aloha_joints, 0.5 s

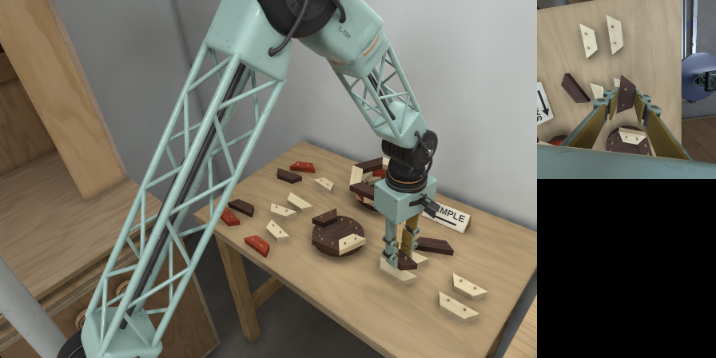R joints 11 35 113 -2 32 97, 715 -138 115, -1 -2 -100, -96 28 0, 37. Torso joints 155. Base. Camera 44 -459 927, 52 62 -60, 70 -71 -13
[0.190, 0.616, 1.965, -0.035, 0.565, 1.696, 0.21, 0.155, 0.000, 0.000, 0.000]

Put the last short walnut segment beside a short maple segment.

[0.022, 0.654, 1.873, 0.005, 0.619, 2.287, 0.16, 0.155, 0.000, 0.000, 0.000]
